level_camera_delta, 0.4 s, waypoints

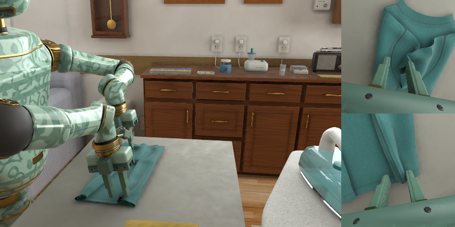R -138 457 712, 18 98 -3, 96 -18 -20, 30. L -157 446 993, 18 98 -2, 96 -18 -21, 30. Base. Camera 487, 0 31 95, 100 0 0

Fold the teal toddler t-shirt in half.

R476501504501501513500 L480500503502500513500
